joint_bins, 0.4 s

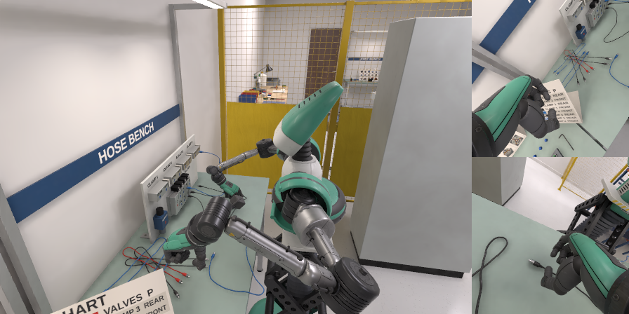R joints 67 57 -81 96 -84 109 53, 346 -300 67, -1 -17 -99, -99 14 -1, 11, tips 17 28 107, 17 65 108, 6 44 75, -10 40 66, -22 39 59. L joints 103 115 -68 111 114 -88 -23, 291 483 380, 0 0 -100, -91 42 0, 10, tips 17 -29 107, 18 -65 108, 6 -44 74, -10 -40 66, -21 -39 60. Torso joints 335. Base. Camera 77 950 886, 18 -90 -40, -98 -20 -1

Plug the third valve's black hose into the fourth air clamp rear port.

125 119 115 118 120 119 122 30 128 128 128 128 128 128 128 128 128 128 128 128 128 128 128 128 128 128 128 128 128 128 26 128 128 128 128 128 128 128 128 128 128 128 128 128 128 128 128 128 128 128
